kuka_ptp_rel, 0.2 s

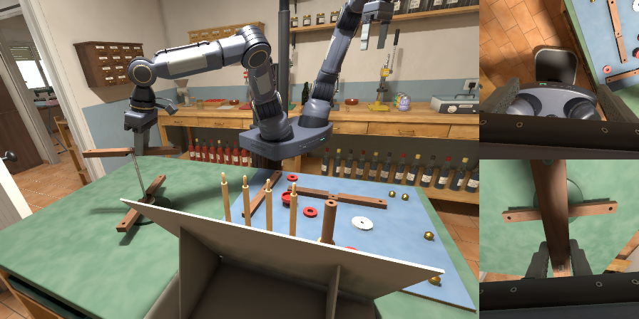R joints 38 36 -81 69 36 69 25, 83 -751 233, -18 -20 -96, 75 -66 0, 27. L joints -46 27 2 59 -15 108 45, 378 -8 469, 0 0 -100, 0 -100 0, 110. Torso joints 592. Base. Camera 766 -880 459, -74 53 -42, 61 79 -7

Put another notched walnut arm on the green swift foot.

R: PTP_REL {A1 0.40, A2 0.75, A3 0.87, A4 1.10, A5 0.56, A6 -1.61, A7 -0.27}
R: GRIP(0.0)
